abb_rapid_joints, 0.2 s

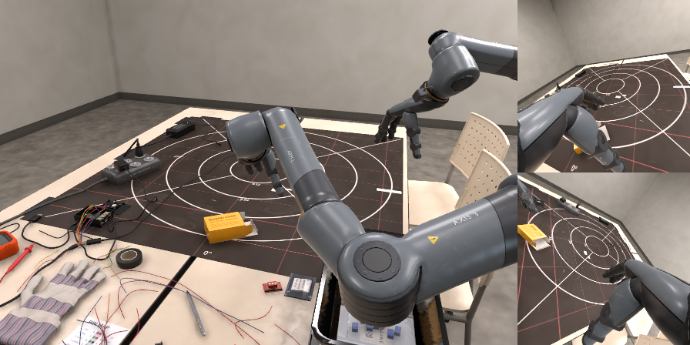R joints 91 34 -63 97 -120 93 -102, 506 89 275, 0 0 -100, 100 0 0, 96, tips 17 -13 122, 29 106 124, 6 107 125, -18 107 121. L joints 10 69 6 102 91 -62 9, 585 398 221, 5 -41 -91, -98 15 -13, 96, tips 17 13 122, 29 -106 123, 6 -107 125, -18 -107 121. Torso joints 585. Camera -150 796 619, 81 -41 -42, -45 -89 0
T_ROB_R: MoveAbsJ [90.7,34.4,-62.7,97.2,-119.6,93.5,-102.5], vmax, fine, tool0;
T_ROB_R: g_MoveTo 96.0;
T_ROB_R: Set_thumb [16.8,-12.6,122.0];
T_ROB_R: Set_index [29.1,105.9,123.5];
T_ROB_R: Set_middle [5.6,106.9,124.6];
T_ROB_R: Set_ring [-18.0,106.8,121.1];
T_ROB_L: MoveAbsJ [9.6,69.4,5.9,101.5,90.7,-62.3,8.6], vmax, fine, tool0;
T_ROB_L: g_MoveTo 96.0;
T_ROB_L: Set_thumb [16.8,12.7,121.9];
T_ROB_L: Set_index [29.1,-106.0,123.5];
T_ROB_L: Set_middle [5.6,-106.9,124.6];
T_ROB_L: Set_ring [-18.0,-107.0,121.0];
Set_torso [585.3];

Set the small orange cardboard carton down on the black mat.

T_ROB_L: MoveAbsJ [16.7,69.5,-6.6,97.2,89.3,-54.5,8.7], vmax, fine, tool0;
T_ROB_L: Set_thumb [16.8,12.6,122.0];
